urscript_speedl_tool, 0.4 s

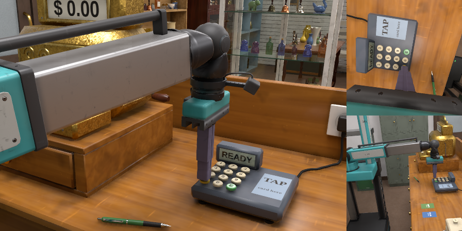R 69 350 703, 0 100 0, -48 0 -88, 0. Camera 413, 0 30 95, 100 -2 0

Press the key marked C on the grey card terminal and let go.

speedl(in_tool([-0.001, 0.000, 0.023, 0.00, 0.00, 0.00]), a=5)
rq_move(252)
